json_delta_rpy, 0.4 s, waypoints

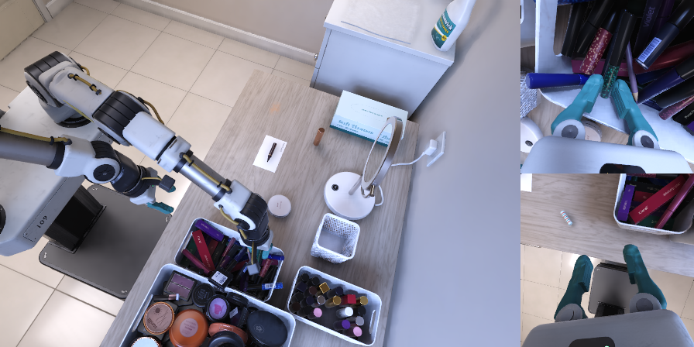R 411 40 944, 45 19 -87, 40 -92 0, 38. L 657 34 829, 25 -12 -96, -97 -9 -24, 11. Camera 675 -181 1640, -11 47 -88, 93 36 7

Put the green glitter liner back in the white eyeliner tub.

{"right": {"position": {"x": 0.1, "y": 0.1, "z": -0.1}}, "left": {"position": {"x": 0.0, "y": 0.4, "z": -0.1}, "grip": 0.35}}
